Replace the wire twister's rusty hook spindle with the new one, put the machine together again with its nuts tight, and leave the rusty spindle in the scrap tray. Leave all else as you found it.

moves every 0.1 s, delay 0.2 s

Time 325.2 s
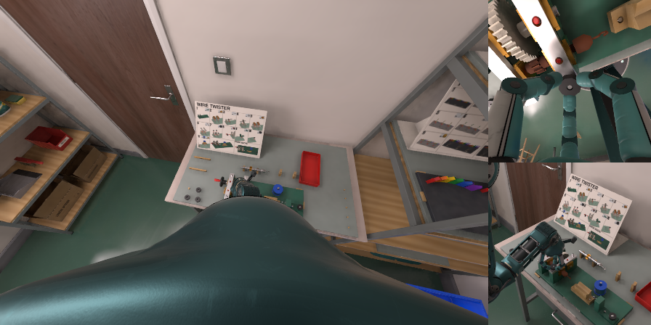C560 R497699317500600500548500413022t500481652i516509651m482510652e501648236

R502500500499459500500t500524486i472484479m530482479
R502500500499459500500i472484480m529483480
R502500500500459500500t500524487i473484481
R502500500500459500500i473484480
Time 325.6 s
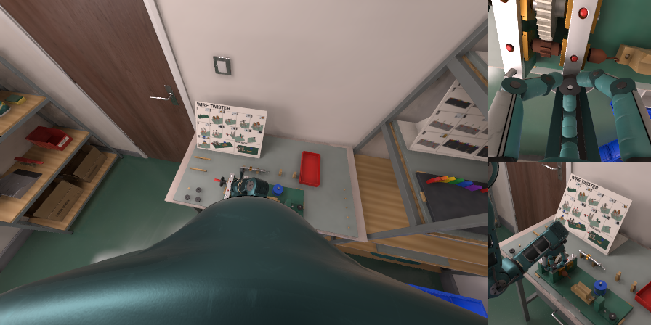C560 R496699317500600500590500457022t500481651i516509651m482510652e501649244

R502500500499468500500t500512495i485491492m516491492
R502500500499484500500t500499500i499500500m501500500
Ri501500500m499500500
Rt500499500i501501500m499501500
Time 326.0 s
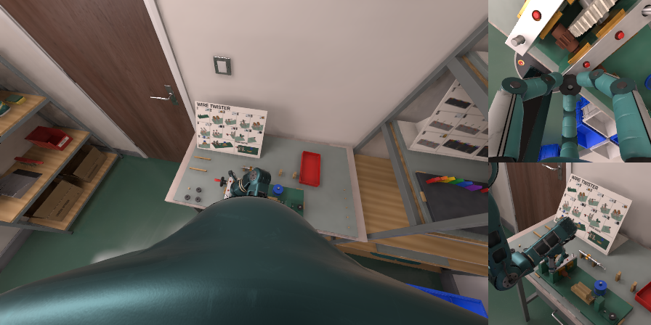C560 R496699317500600500599500511022t500481652i517510651m482510652e503649254

Rt500499499i501501499m499501499
Rt500498499i502501499m498501499
Rt500497499i503502500m497502500
Rm498501500
Ri501501500
